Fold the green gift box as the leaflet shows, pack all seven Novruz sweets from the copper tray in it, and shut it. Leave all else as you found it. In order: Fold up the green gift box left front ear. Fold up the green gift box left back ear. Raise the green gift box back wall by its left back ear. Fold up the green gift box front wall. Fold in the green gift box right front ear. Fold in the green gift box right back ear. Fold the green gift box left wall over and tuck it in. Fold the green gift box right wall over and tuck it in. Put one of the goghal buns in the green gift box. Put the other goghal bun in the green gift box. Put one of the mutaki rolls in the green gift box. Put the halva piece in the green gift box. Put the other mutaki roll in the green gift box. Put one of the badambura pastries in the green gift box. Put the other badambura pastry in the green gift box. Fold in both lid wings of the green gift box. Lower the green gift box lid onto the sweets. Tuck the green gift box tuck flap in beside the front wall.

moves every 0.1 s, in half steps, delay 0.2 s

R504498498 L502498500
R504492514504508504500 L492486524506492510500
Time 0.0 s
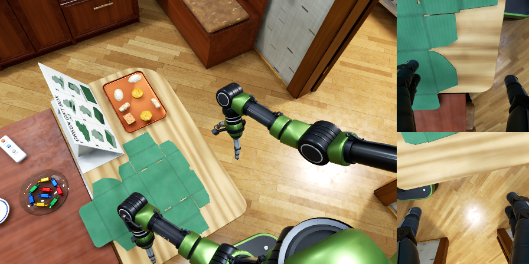C562 R545780389500600500459500591126t500425646i512574647m488574647e598698348 L469803294500600500541500409126t500575645i512426647m488426647e533726266

R505480536508522510500 L475466562516482522500
R507470556514532516500 L464446597527472534500
R509462564516538518500 L460432615531468539500
R515458562516540518500 L464424619535466539500
R519452562514542518500 L472420619537464535500
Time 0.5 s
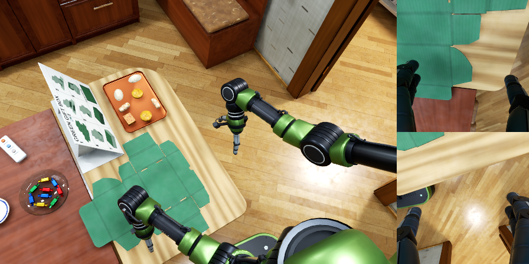C562 R545777395495600505471493595126t500425646i512574647m488574647e601700349 L464798305487599509549514414126t500575645i512426647m488426647e533726267

R525450560514542518500 L482416616539462529500
R527448558514542520500 L492410616540462525500
R531444553514542520500 L504406614542462519500
R535438549512542520500 L516402608544462515500
R541432543510542522500 L526398602544460509500
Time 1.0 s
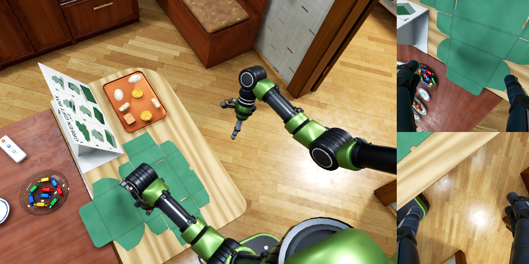C562 R549768408486597519503481598126t500425646i512574647m488574647e611707348 L458780331460588526563547438126t500575645i512426647m488426647e534726269

R545430539510540522500 L536396597546462503500
R551430535508540524500 L548394589546462499500
R553426531508540524500 L559390579546464493500
R557422527508540524500 L569390571546466487500
R558418519508540524500 L575390565544468481500
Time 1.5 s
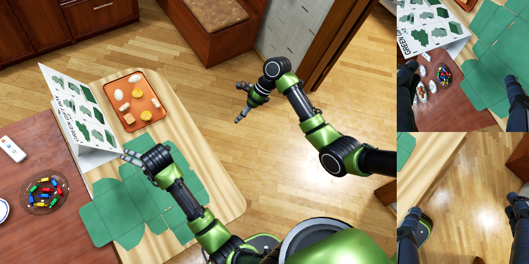C562 R557753418479592532535477591126t500425646i512574647m488574647e620713345 L464759353446575538573564476126t500575645i512426647m488426647e535726271

R560414511506540526500 L583394560542470477500
R560412503504538526500 L591396558539474471500
R562412495504536526500 L599400552539476467500
R564414487504534526500 L605404544535480463500
R564414479504532526500 L611410534533482461500
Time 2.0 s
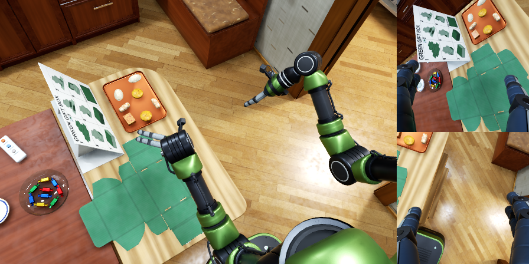C562 R569736422473586543563482575126t500425646i512574647m488574647e629718340 L481736367447570548583554513126t500575645i512426647m488426647e537726272

R562416473503532528500 L614412526529486459500
R557416467503530528500 L618414518527488455500
R555418463502528526500 L620416510523492454500
R553418457502524526500 L624418502521496454500
R553420453502524526500 L628420496519498454500
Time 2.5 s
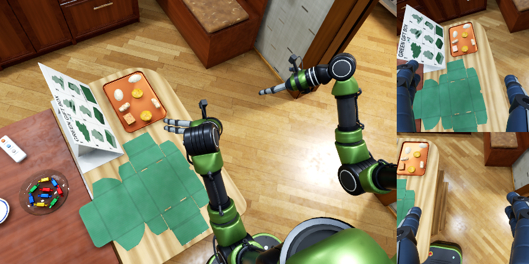C562 R582718417468579552581495558126t500425646i512574647m488574647e637722332 L505717374461572558592523533126t500575645i512426647m488426647e539726274

R541436457502518520500 L606438492513500462500
R526462474 L564462493508500476500
R510484488500504504500
R502496496
L500500500
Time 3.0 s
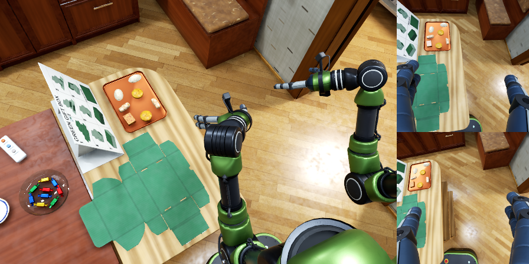C562 R591704410465573558588506546126t500425646i512574647m488574647e642725326 L527704373480574564593495535126t500575645i512426647m488426647e541726274

hold
hold
hold
R502496496 L502496494
R502496496 L502496494
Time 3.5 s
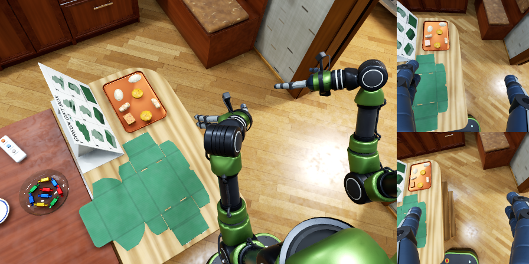C562 R591704410465574558588506546126t500425646i512574647m488574647e642725326 L527704373481574565593494535126t500575645i512426647m488426647e541726274

hold
hold
hold
B500498502
B501493509
B502486518
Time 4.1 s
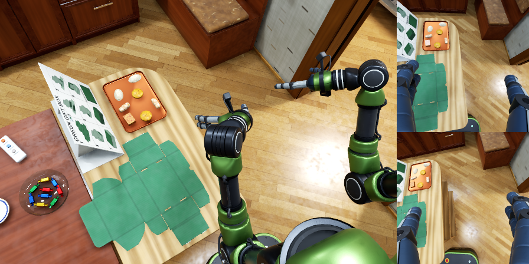C562 R591704409465574558588506546126t500425646i512574647m488574647e642725326 L527704373481574565593494535126t500575645i512426647m488426647e541726274

B503479528
B503471538
B504464547
B506458554
B508453561
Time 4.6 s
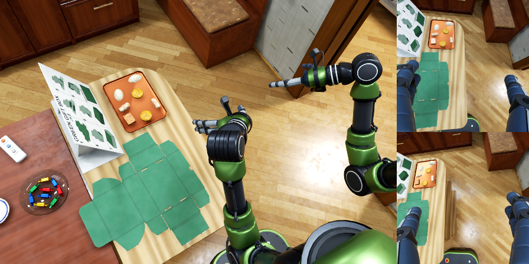C562 R585704413459574554583506555126t500425646i512574647m488574647e644725333 L525704370474574562589494544126t500575645i512426647m488426647e548726274

R502500500 B508449567
B509445572
B510442576
B510440580
B510439581
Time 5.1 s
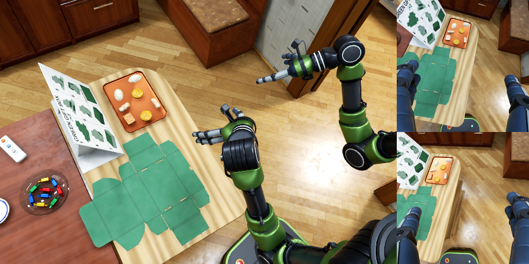C562 R571704419447574542568506573126t500425646i512574647m488574647e647725356 L523704363460574554576494565126t500575645i512426647m488426647e568726275

B511438581
B511439581
B510440579
B509443575
B509446570
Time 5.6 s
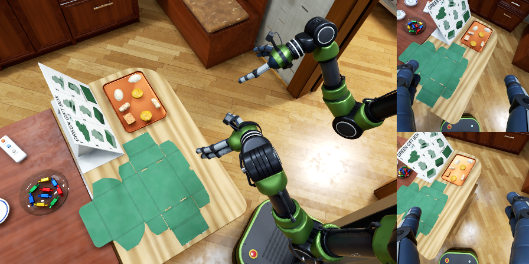C562 R551704422437574524542507590126t500425646i512574647m488574647e643725384 L523704355445574540553494585126t500575645i512426647m488426647e591726284

B508451565
B507456559
B506461552
B504467543
B503474534
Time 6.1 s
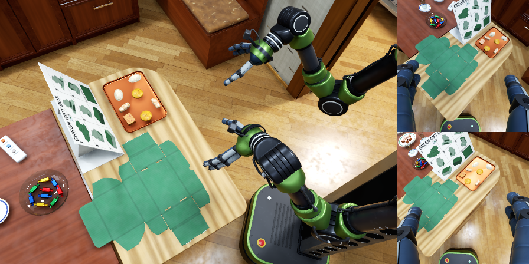C562 R535704421433574508519507598126t500425646i512574647m488574647e633725407 L524704348437574525531494595126t500575645i512426647m488426647e609726296

B502481525
B501488515
B501495507
B501494507
B502487514
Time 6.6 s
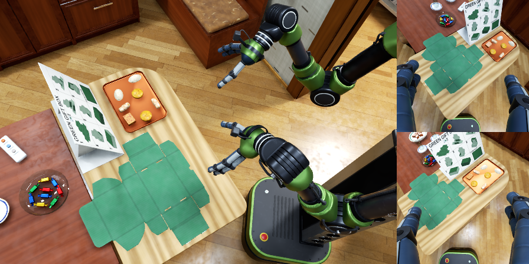C562 R529704419432574501509507599126t500425646i512574647m488574647e627725416 L525704345435574518521494598126t500575645i512426647m488426647e616726303

B504477524
B507468534
B509460543
B510453550
B511447556
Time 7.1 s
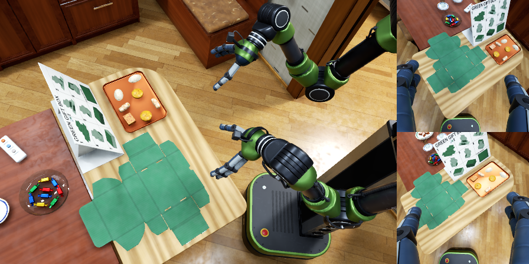C562 R523704417432574496500506600126t500425646i512574647m488574647e622725423 L525704343434574513512493599126t500575645i512426647m488426647e618726310

B513442562
B514439567
B515437569
B515437569
B515437569
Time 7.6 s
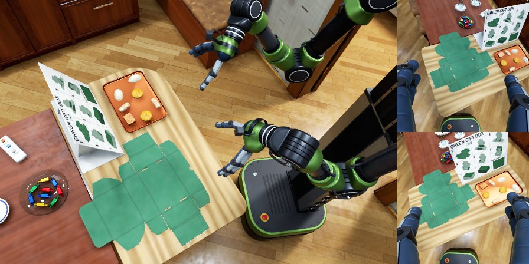C562 R508704415435574480478506597126t500425646i512574647m488574647e603725442 L527704344432574498490494599126t500575645i512426647m488426647e625726331

B515438567
B514441563
B512447558
B510453552
B509459545
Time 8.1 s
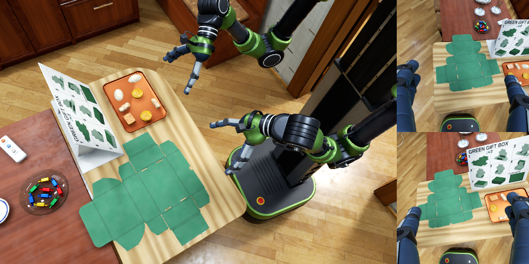C562 R491704409442574465454507589126t500425646i512574647m488574647e577725458 L527704345435574481466494594126t500575645i512426647m488426647e626726356

B507466536
B505475527
B503484517
B501493508
hold
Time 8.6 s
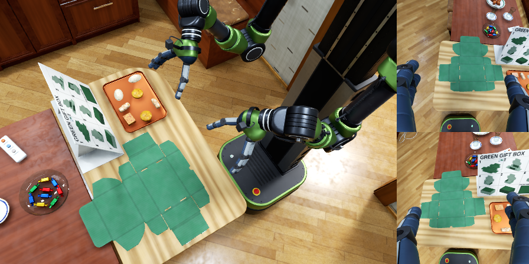C562 R483704404448574457442507581126t500425646i512574647m488574647e560725465 L527704345439574472453494588126t500575645i512426647m488426647e624726371

hold
hold
hold
hold
hold
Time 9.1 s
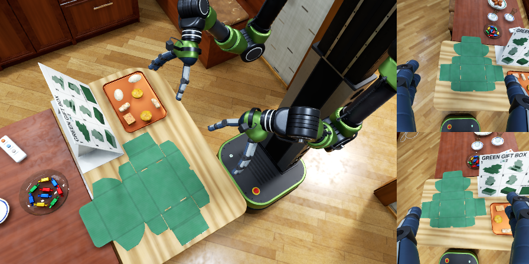C562 R483704402448574457442506581126t500425646i512574647m488574647e558725465 L528704344439574472452494587126t500575645i512426647m488426647e624726373

R502502502 L502502502
R504508500e500510500 L504510500e500510500
R506518500e498522500 L504520500e498522500
R504530500e498534498 L504530500e496534498
R502540500e496542498 L502540500e496542498
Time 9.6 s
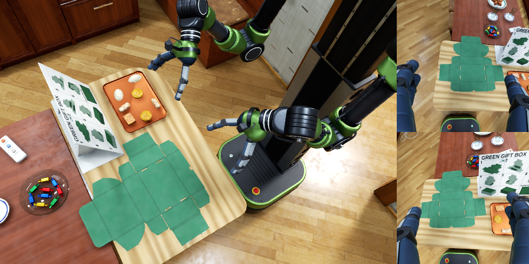C562 R483705403448574457442506581126t500425646i512574647m488574647e558725465 L528705345439574472452494588126t500575645i512426647m488426647e624726373

R500550502e500548500 L502548502e500548500
R500558502e504552502 L502558502e504552502
R502562502e506554502 L502560502e506554504
R504560502e504554502 L502560502e504554502
R504556502e502554500 L502556500e500554500
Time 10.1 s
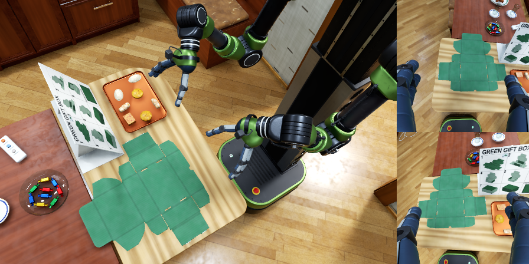C562 R483715403448574457442506581126t500425646i512574647m488574647e559734465 L528715345439574472452494588126t500575645i512426647m488426647e624735373

R504552500e498554500 L502552500e498554500
R502552500e498554498 L502552500e498554498
R502552500e498554498 L502552502e498554500
R502554502e500554500 L502554502e500554500
R502552502e498554500 L504552502e500554500
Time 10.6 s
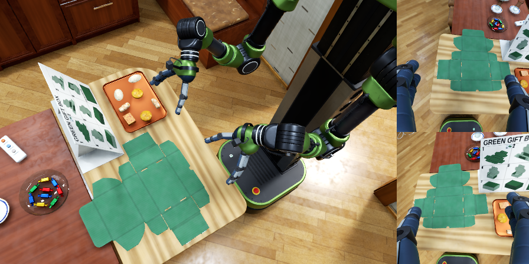C562 R483727403448574457442506581126t500425646i512574647m488574647e559745466 L528727345439574472452494588126t500575645i512426647m488426647e625747373

R502554502e500554500 L504554500e500554500
R502552500e498554498 L502552500e498554498
R502554500e500554500 L502554500e498554500
R502552500e498554498 L502552502e498554498
R502554502e498554500 L502554502e500554500
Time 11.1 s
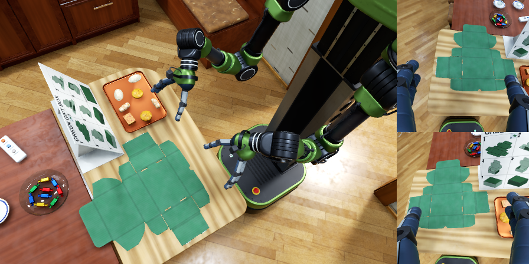C562 R483739403448574457442506581126t500425646i512574647m488574647e560757466 L528738345439574472452494588126t500575645i512426647m488426647e625758373

R502552502e498554498 L502552502e498554498
R502552502e498554500 L502552500e498554500
R502550500e498552498 L502550500e496554498
R502550500e498552498 L502552500e498552498
R502552500e498552500 L502552502e498552500
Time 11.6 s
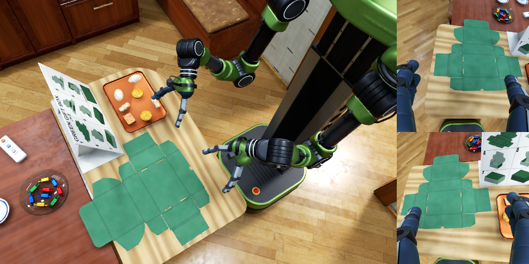C562 R483750403448574457442506581126t500425646i512574647m488574647e560768466 L528750345439574472452494588126t500575645i512426647m488426647e625770373

R502552502e500552500 L502552502e500552500
R502552502e500552500 L502550502e498552500
R502552502e500552500 L502552500e500552500
R502548500e498552498 L502550500e498552498
R502550500e498552498 L502552500e498552498
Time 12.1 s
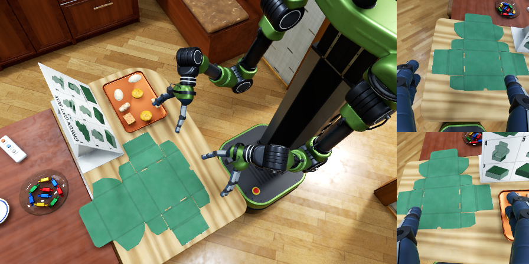C562 R483761403448574457442506581126t500425646i512574647m488574647e560779466 L528761345439574472452494588126t500575645i512426647m488426647e625781373

R502550500e498552498 L502550500e496552498
R502552500e500554500 L502552502e498552500
R502550502e498552498 L502548502e496552498
R502542502e494552496 L502542502e492552496
R502534502e490546496 L502534500e488546494
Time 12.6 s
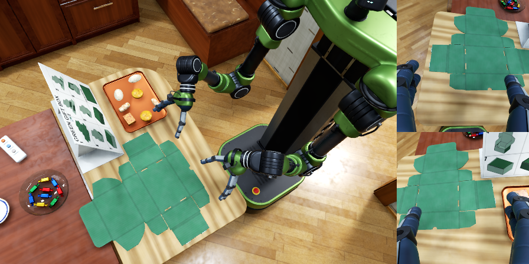C562 R483772403448574457442506581126t500425646i512574647m488574647e559790466 L528772345439574472452494588126t500575645i512426647m488426647e625792373

R502522500e492532496 L502524500e492532496
R502512500e496518498 Le496518498
hold
hold
hold
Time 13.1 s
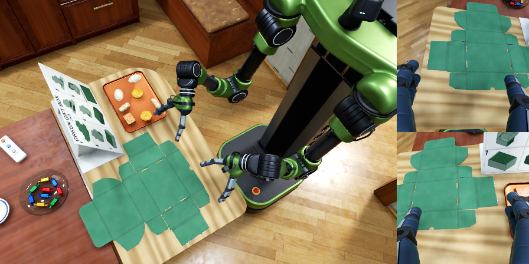C562 R483778403448574457442506581126t500425646i512574647m488574647e558799465 L528778345439574472452494588126t500575645i512426647m488426647e623800372

hold
R489538468508502496500 L512540474500496492500
R481576434516504492500 L521576446500492486500
R474604406522506488500 L531606421500490480500
R472612394524508488500 L532614415500490480500
R472614392524508488500 L534618415500490478500
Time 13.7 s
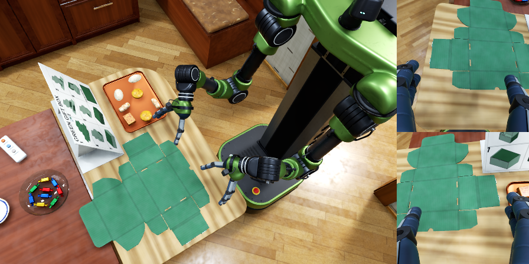C562 R481783399449576460443505582126t500425646i512574647m488574647e558799463 L529783341442576470450496587126t500575645i512426647m488426647e625801373

R470612395524506488500 L536620417500490478500
R472612396522506488500 L534620417500488478500
R474606402522506488500 L533614421500488480500
R485574430 L523580444500492486500
R493538464508502496500
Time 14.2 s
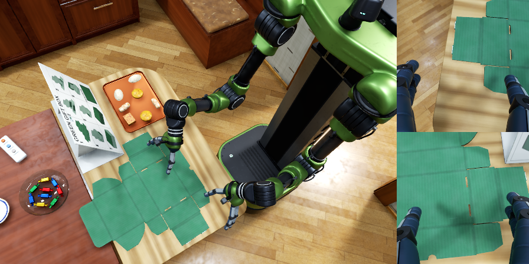C562 R475807377456587477447496585126t500425646i512574647m488574647e552795452 L536808323456584467444504583126t500575645i512426647m488426647e630802374

L506512492
L504500502
R500500502
hold
hold
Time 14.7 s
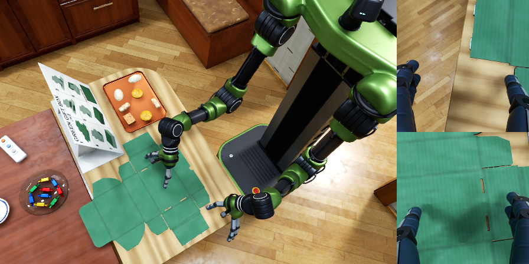C562 R473817368459590483448492585126t500425646i512574647m488574647e549792446 L539819316463586466442507581126t500575645i512426647m488426647e631802373

hold
R498500500 L500498500
L498498500
hold
R500498500 L500500500
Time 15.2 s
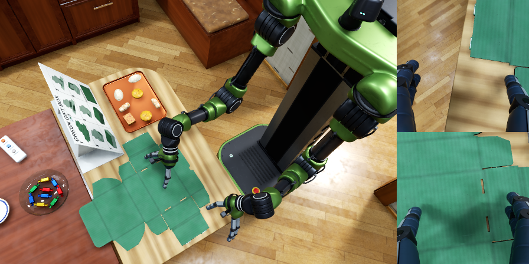C562 R472817368459590483448492585126t500425646i512574647m488574647e549792446 L539819315463586465442507581126t500575645i512426647m488426647e631802373

hold
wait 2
R502520502496500498500
R500540502494498496500
R500548504
R502540500 L502498498
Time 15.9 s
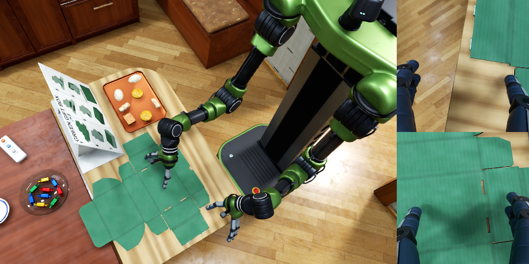C562 R472818368459590483448493585126t500425646i512574647m488574647e548792446 L539819315463586465442507581126t500575645i512426647m488426647e631802373

R514522486 L512498484
R527518469 L521498468
R535516453 L529498455
R539516447m500497501 L533498449
R539518447 L533500449
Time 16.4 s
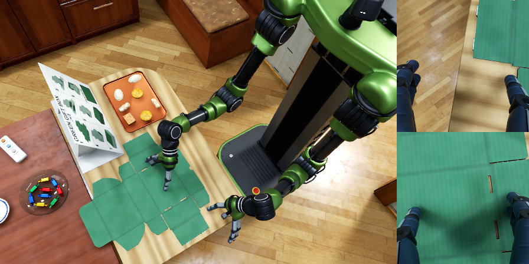C562 R473823366461590479448497585126t500425645i512574647m488576646e550792447 L540818313463586465442507581126t500575645i512426647m488426647e630801372

R537518451m500494502 L533500451
R527516467m500493503 L523500466
R520518482m500492503
Rm500491504
hold
